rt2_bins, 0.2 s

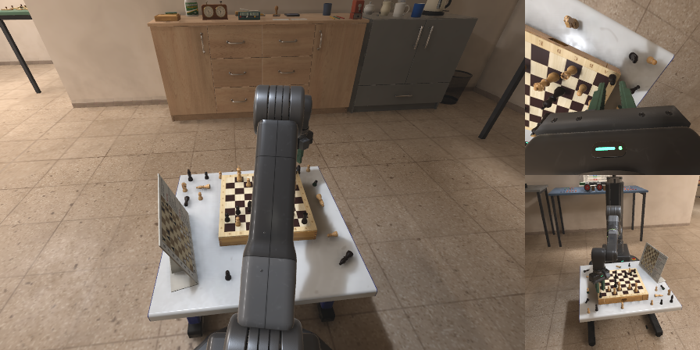R 741 -123 504, 0 0 -100, 59 -81 0, 25. Base. Camera -82 0 1075, 79 1 -61, 1 -100 0

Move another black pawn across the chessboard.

0 128 128 114 128 128 127 197 128 128 128
